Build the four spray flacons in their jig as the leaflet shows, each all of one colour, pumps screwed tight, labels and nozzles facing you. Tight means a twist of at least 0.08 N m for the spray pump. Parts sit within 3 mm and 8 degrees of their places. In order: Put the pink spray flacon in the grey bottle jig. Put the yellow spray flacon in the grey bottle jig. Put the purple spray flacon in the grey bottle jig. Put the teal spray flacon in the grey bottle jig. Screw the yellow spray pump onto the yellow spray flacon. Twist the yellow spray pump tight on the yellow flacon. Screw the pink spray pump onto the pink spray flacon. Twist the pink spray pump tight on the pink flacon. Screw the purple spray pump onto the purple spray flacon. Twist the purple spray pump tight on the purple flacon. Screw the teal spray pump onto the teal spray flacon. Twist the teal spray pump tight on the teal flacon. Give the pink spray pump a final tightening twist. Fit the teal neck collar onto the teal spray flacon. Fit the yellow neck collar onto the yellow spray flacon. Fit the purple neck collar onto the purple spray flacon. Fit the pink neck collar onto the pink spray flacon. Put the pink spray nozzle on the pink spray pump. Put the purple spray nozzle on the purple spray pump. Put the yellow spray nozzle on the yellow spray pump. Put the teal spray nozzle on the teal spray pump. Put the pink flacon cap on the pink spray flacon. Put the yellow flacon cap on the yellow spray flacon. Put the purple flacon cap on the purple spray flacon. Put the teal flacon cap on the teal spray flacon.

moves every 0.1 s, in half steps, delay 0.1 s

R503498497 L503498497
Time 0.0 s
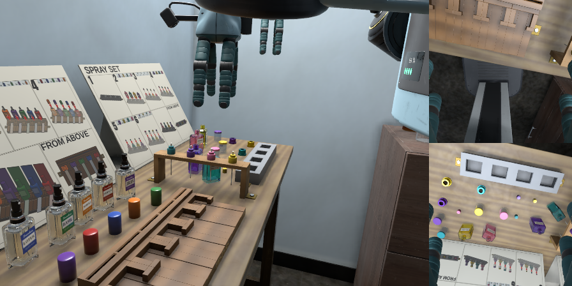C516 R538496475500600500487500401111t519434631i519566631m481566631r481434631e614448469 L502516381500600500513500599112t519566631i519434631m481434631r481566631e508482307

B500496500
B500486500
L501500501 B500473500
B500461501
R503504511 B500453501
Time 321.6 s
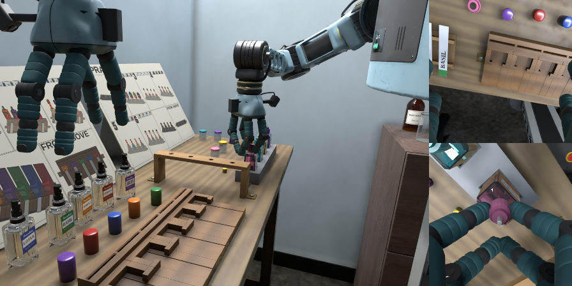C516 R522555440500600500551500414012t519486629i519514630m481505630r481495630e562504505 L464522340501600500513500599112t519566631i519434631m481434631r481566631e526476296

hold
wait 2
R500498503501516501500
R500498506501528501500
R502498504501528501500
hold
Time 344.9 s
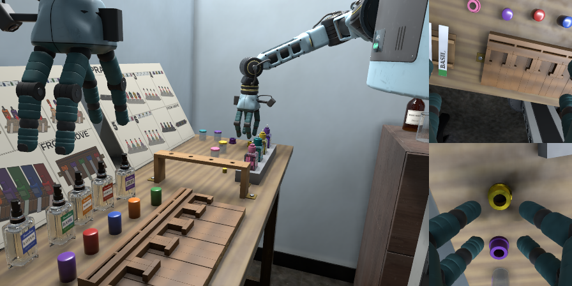C516 R531564519500600501454501411031t519476632i519524631m481524631r481476631e601477522 L464521340501600500513500599112t519566631i519434631m481434631r481566631e526476296

R503532500
R503528500
R503522497
hold
hold
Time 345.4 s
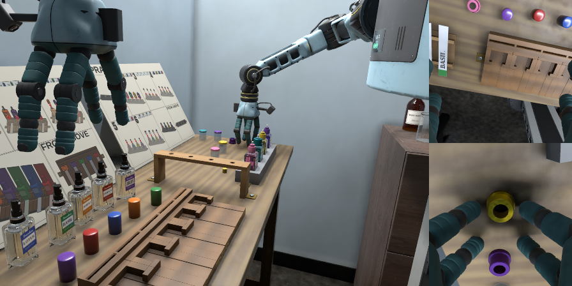C516 R532571519500600501454501411031t519476632i519524631m481524631r481476631e599479522 L464521340501600500513500599112t519566631i519434631m481434631r481566631e526476296

hold
hold
R500498500
R500496503
hold
hold
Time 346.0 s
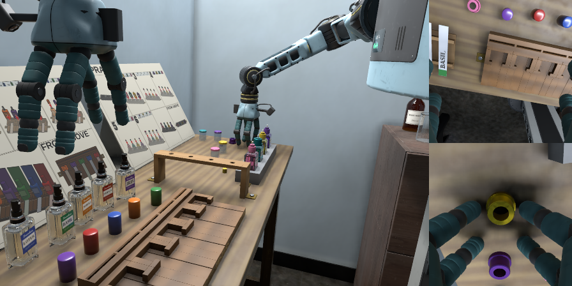C516 R532571519500600501454501411031t519476632i519524631m481524631r481476631e599480522 L464521340501600500513500599112t519566631i519434631m481434631r481566631e526476296

R500498500
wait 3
Rt500506500i500495500m500495500r500505500
hold
Rt500506500m500495500r500505500
Rt500506500i500495500m500495500r500505500
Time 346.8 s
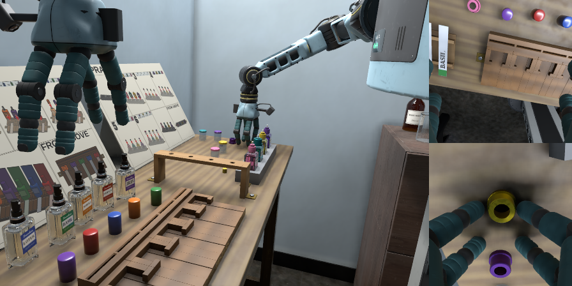C516 R531571520500600501454501411024t519480632i519521631m481521631r481479631e599480522 L464521340501600500513500599112t519566631i519434631m481434631r481566631e526476296

Rt500506500i500495500m500495500r500505500
Rt500501499i500501500m500495500r500505500
Rm500495500r500505500
Ri500500499m500495500r500505500
Rm500495500r500505500
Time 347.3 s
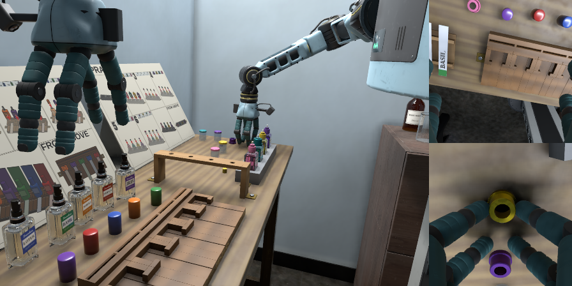C516 R531571519500600501454501411021t519483631i519520631m481514631r481486631e599480522 L464521340501600500513500599112t519566631i519434631m481434631r481566631e526476296

Rm500495500r500505500
Rm500495500r500505500
Rm500495500r500505500
Rm500499500r500501500
Rt500505499i500492498m500493497r500506497
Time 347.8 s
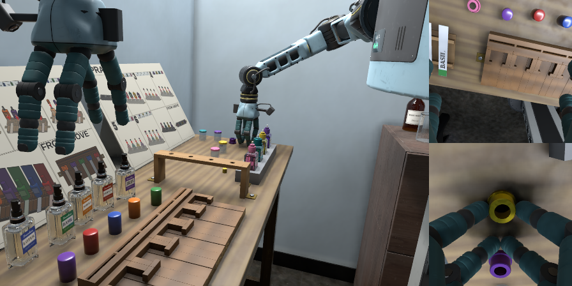C516 R531571519500600501454501411021t519483631i519520631m481507631r481492631e599480522 L464521340501600500513500599112t519566631i519434631m481434631r481566631e526476296

Rt500509497i500486495m500487493r500512493
Rt500511495i500482493m500483490r500516491
hold
Rt500511496i500483494r500516492
Rm500484492
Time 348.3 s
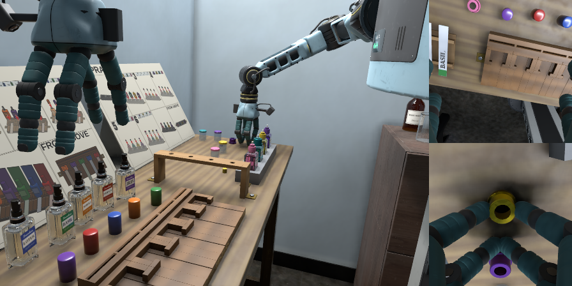C516 R531571519500600501454501411017t519485630i519518630m481505630r481494630e599480522 L464521340501600500513500599112t519566631i519434631m481434631r481566631e526476296

hold
hold
R503492500
R504484498
R503462497
R501440499
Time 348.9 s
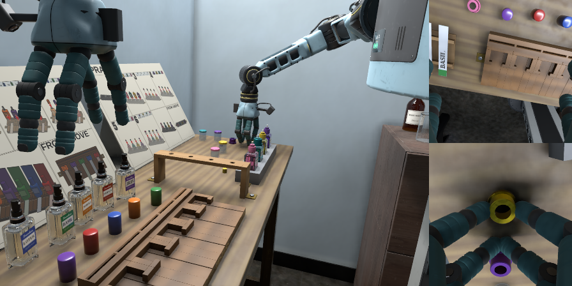C516 R531570520500600501454501411017t519485630i519519631m481505630r481494630e599479522 L464521340501600500513500599112t519566631i519434631m481434631r481566631e526476296

R500418497
R501406496
R501400493e523474499
R501402484
R500428459499498499500
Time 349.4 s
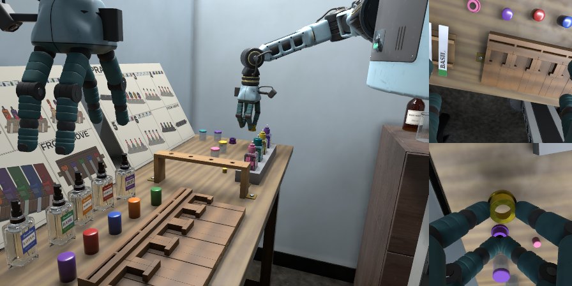C516 R531555519500600501454501411017t519485630i519519631m481505630r481494630e603472522 L464521340501600500513500599112t519566631i519434631m481434631r481566631e526476296

R500458432499496499500
R499482409499494499500
R496490398499494499500
R496494395500494500500i500482493
R497496397499494501500
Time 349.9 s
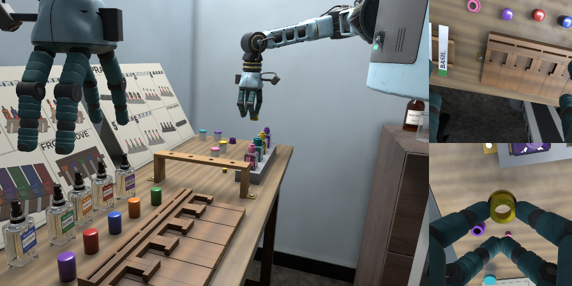C516 R531545506500600501456501410017t519486630i519518631m481505630r481494630e604473522 L464521340501600500513500599112t519566631i519434631m481434631r481566631e526476296

R497496397499492501500
R499496398
R499496412499494499500
R499496431
R501496457
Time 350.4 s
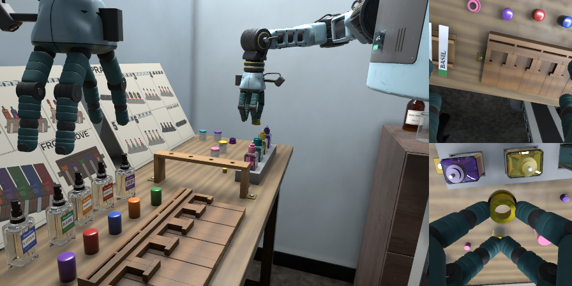C516 R530545485500600501460501408017t519486630i519518631m481505630r481494630e596480522 L464521340501600500513500599112t519566631i519434631m481434631r481566631e526476296

R502498477499498501500
hold
hold
hold
R507500498
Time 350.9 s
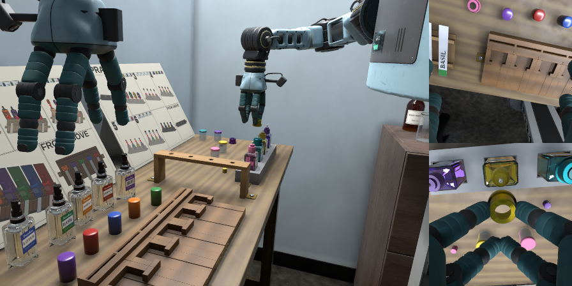C516 R529544480500600500461500408017t519486630i519518631m481505630r481494630e593483522 L464521340501600500513500599112t519566631i519434631m481434631r481566631e526476296

R514502497
R524502492
R528504490
R524510492
R514516497
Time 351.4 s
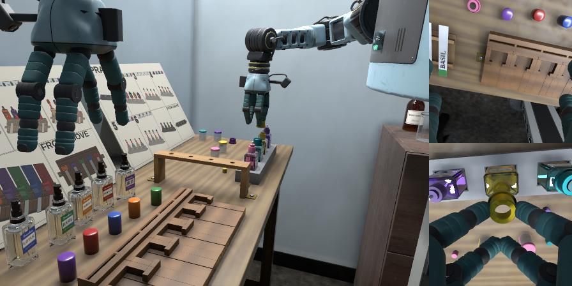C516 R533545479500600500461500408017t519486630i519518631m481505630r481494630e595481522 L464521340501600500513500599112t519566631i519434631m481434631r481566631e526476296

R507520498
R503520500
R500518500
R500514500
hold
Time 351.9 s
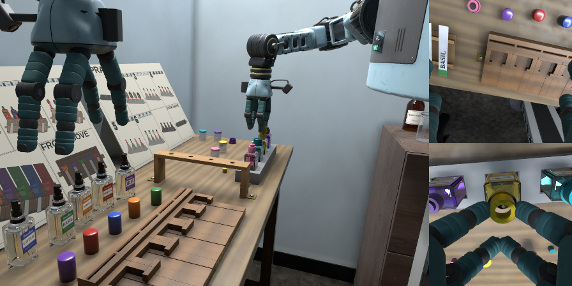C516 R534549479500600500461500408017t519486630i519518631m481505630r481494630e596481522 L464521340501600500513500599112t519566631i519434631m481434631r481566631e526476296

hold
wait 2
R503502500
R504504498
R504506498
R504508498
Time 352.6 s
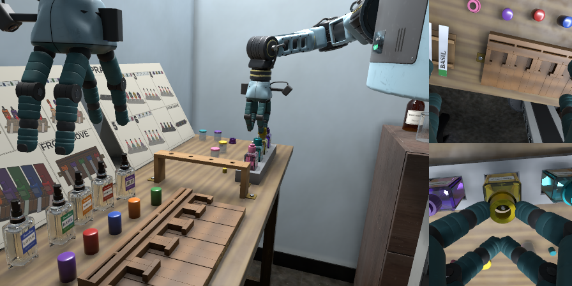C516 R534550479500600500461500408017t519486630i519518631m481505630r481494630e596482522 L464521340501600500513500599112t519566631i519434631m481434631r481566631e526476296

R501508499
R501508499
hold
hold
hold
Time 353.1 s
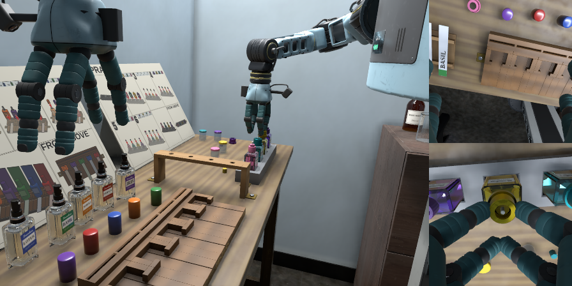C516 R534552478500600500461500408017t519486630i519518631m481505630r481494630e595483522 L464521340501600500513500599112t519566631i519434631m481434631r481566631e526476296

hold
R503502500t500515494i500473487m500477485r500523486
R503506500t500518492i500469484m500473481r500527482
R501510501m500472481r500527482
R501512501
R501512501
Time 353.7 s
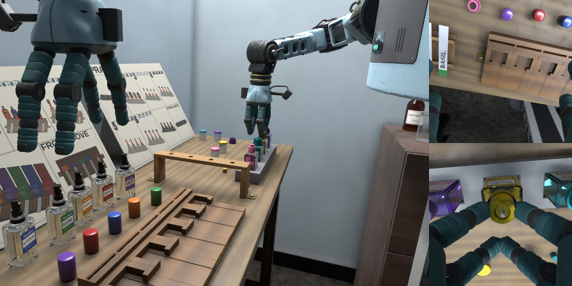C516 R534553478500600500461500408016t519486630i519518630m481505630r481495630e595483522 L464521340501600500513500599112t519566631i519434631m481434631r481566631e526476296

hold
R503508500
R503510500
R503512500
R503512500
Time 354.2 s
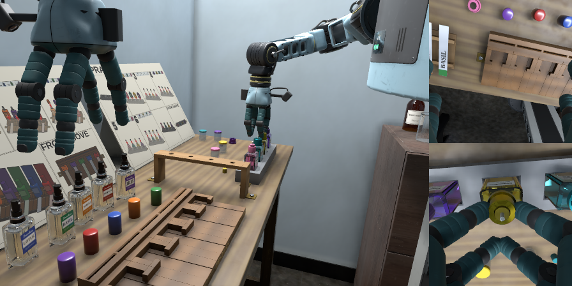C516 R534554478500600500461500408015t519486630i519517630m481505630r481495630e595483522 L464521340501600500513500599112t519566631i519434631m481434631r481566631e526476296

R503512500
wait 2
R501506501t500517493i500473487m500475484r500524484
R501502501t500515494i500476489m500478486r500522487
R501498501t500514495i500477490m500479488r500521488
R503496500t500513495i500478491m500480489r500520489
R503494500i500479491m500481489r500519489
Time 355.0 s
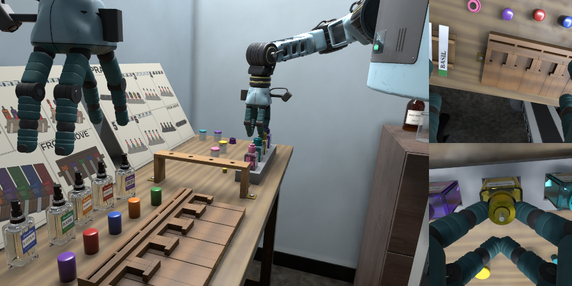C516 R534554478501600500461500408016t519485630i519517630m481505630r481495630e595484522 L464522340501600500513500599112t519566631i519434631m481434631r481566631e526476296

R503492500t500512495r500518490
R503492500i500480491m500482489
Rt500512496i500480492m500482490
Rr500517491
hold
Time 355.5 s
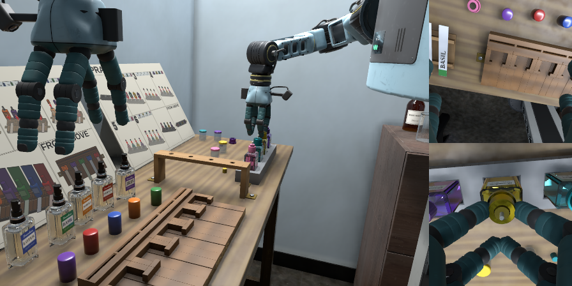C516 R534553478500600500461500408016t519485630i519518630m481505630r481495630e595483522 L464521340501600500513500599112t519566631i519434631m481434631r481566631e526476296

hold
R501502499
R501506499
hold
hold
hold
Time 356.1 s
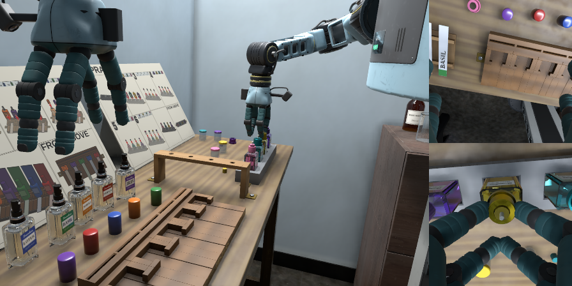C516 R534554478500600500461500408016t519485631i519518630m481505630r481494630e595483522 L464521340501600500513500599112t519566631i519434631m481434631r481566631e526476296

Rt500509497i500486495m500487494r500513494
Rt500503499i500495498m500495498r500504498
Rt500499500i500501500m500501500r500499500
Rt500497500i500503500m500503500r500497500
Rt500495500i500504500m500505500r500495500
Rt500489500i500510500m500516500r500485500
Rt500493500i500508500r500485500
Rt500497500i500503500m500512500
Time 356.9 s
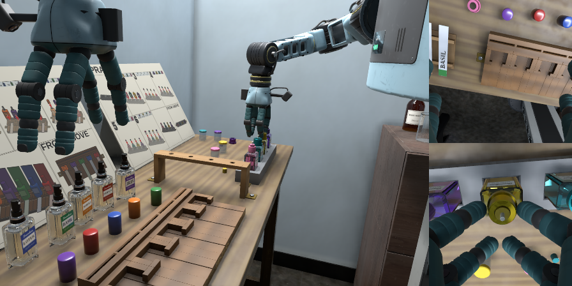C516 R534554478500600500461500408028t519479631i519523631m481512631r481488631e595483522 L464521340501600500513500599112t519566631i519434631m481434631r481566631e526476296

Ri500497500m500506500r500494500
hold
hold
hold
R503488500
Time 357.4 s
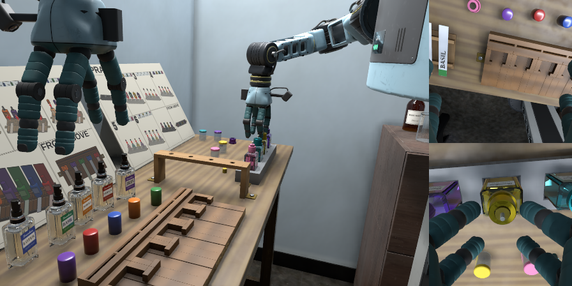C516 R534554478500600500461500408032t519476631i519524631m481524631r481476631e595483522 L464521340501600500513500599112t519566631i519434631m481434631r481566631e526476296

R501474501500498500500
R499456507500488500500
R496448516500474500500
R491458533500450500500
R488476549500428500500
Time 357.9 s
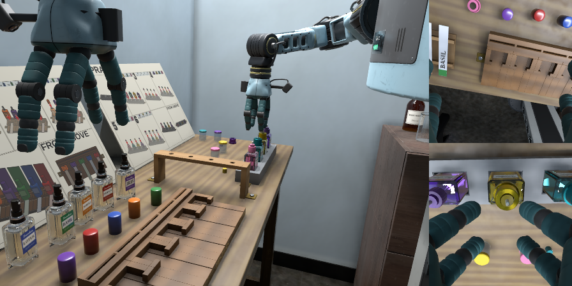C516 R533547480500600500469500405032t519476631i519524631m481524631r481476631e596481522 L464521340501600500513500599112t519566631i519434631m481434631r481566631e526476296

R484490561500412500500
R481498564500404500500
R481500564501402501500
R481502564501402501500
R481500564501402501500
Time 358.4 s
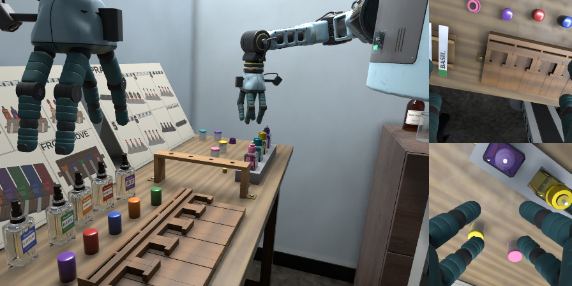C516 R530546492500600500531500405032t519476631i519524631m481524631r481476631e599477522 L464521340501600500513500599112t519566631i519434631m481434631r481566631e526476296

R480500566501402501500
R481502564501402501500
R481504564501402501500
R484502564501402501500
R484502564501402501500
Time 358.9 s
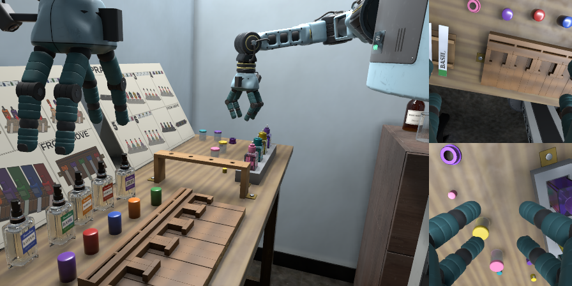C516 R526546506500600499585500447032t519476631i519524631m481524631r481476631e599477522 L464521340501600500513500599112t519566631i519434631m481434631r481566631e526476296

R484500561501402501500
R482506557501404501500
R483524547501418501500
R487546537501438501500
R494566521501462501500
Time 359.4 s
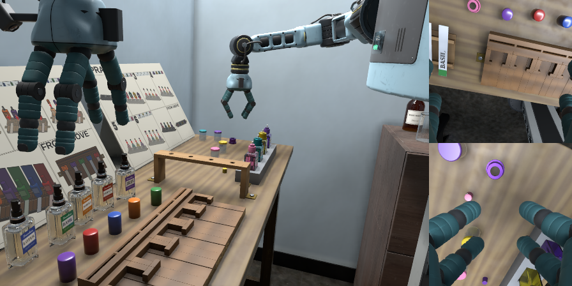C516 R522549518500600499600500510032t519476631i519524631m481524631r481476631e597479522 L464521340500600500513500599112t519566631i519434631m481434631r481566631e526476296

R499574513e483520498
R502568504
R503554500
R503534497
hold
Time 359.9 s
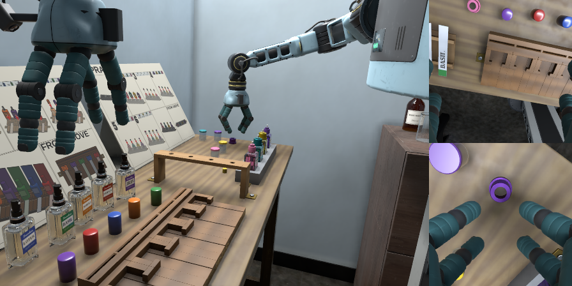C516 R521562520500600499598501522032t519476631i519524631m481524631r481476631e594483522 L464521340501600500513500599112t519566631i519434631m481434631r481566631e526476296

hold
hold
hold
R500502503
R499506504
R499514504
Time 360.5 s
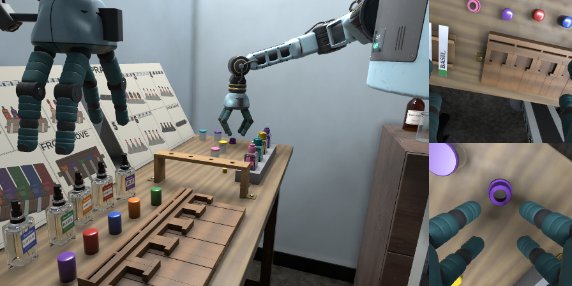C516 R521564521499600500598501521032t519476631i519524631m481524631r481476631e594484522 L464521340501600500513500599112t519566631i519434631m481434631r481566631e526476296

R500520503
R501526501
R501528501
R501526499
R504522498
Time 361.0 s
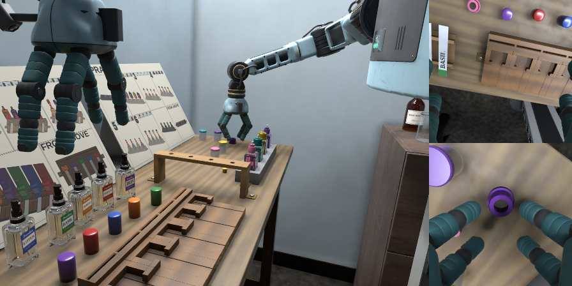C516 R521568521499600500598501521032t519476631i519524631m481524631r481476631e593486521 L464521340501600500513500599112t519566631i519434631m481434631r481566631e526476296

R503514497
hold
hold
hold
Rt500505500i500496500m500495500r500504500
hold
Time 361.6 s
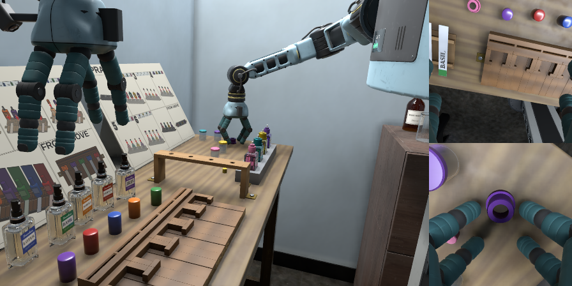C516 R521571521499600500598501521032t519476631i519524631m481524631r481476631e592487521 L464521340501600500513500599112t519566631i519434631m481434631r481566631e526476296

Ri500496500m500495500r500504500
Rt500505500i500496500m500495500r500504500
Ri500496500m500495500r500504500
Rt500505500i500496500m500495500r500504500
Rt500499500i500501500m500495500r500504500
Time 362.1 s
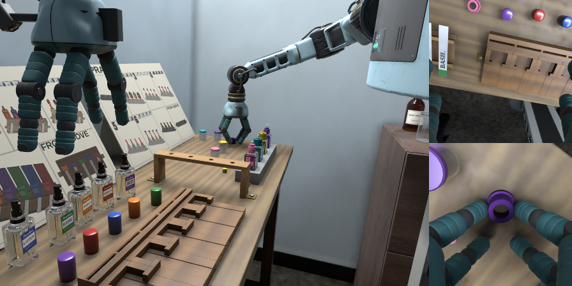C516 R521571521499600500598501521020t519482631i519519631m481516631r481482631e592487521 L464521340501600500513500599112t519566631i519434631m481434631r481566631e526476296

Rm500495500r500504501
Rm500495500r500504501
Rm500495500r500504500
Rm500495500r500506500
Rm500495500r500506500
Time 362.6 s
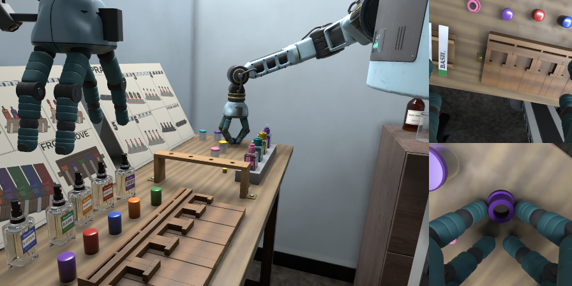C516 R521571521499600500598501521022t519481631i519520631m481509631r481488631e592487521 L464521340501600500513500599112t519566631i519434631m481434631r481566631e526476296

Rm500496500r500505500
Rm500499500
Rt500505499i500492498m500493497r500507497
Rt500505500i500496500m500498499r500504499
Rt500501500i500500501r500502499
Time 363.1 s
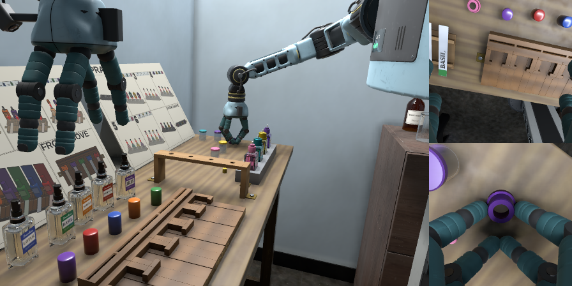C516 R521571521499600500598501521020t519483631i519519631m481506631r481493631e592487521 L464521340501600500513500599112t519566631i519434631m481434631r481566631e526476296

Rt500504498i500494498m500492496r500508496
Rt500508497i500486495m500486493r500515493
Rt500511495i500481492m500482490r500519490
Rr500518491
Rm500482491
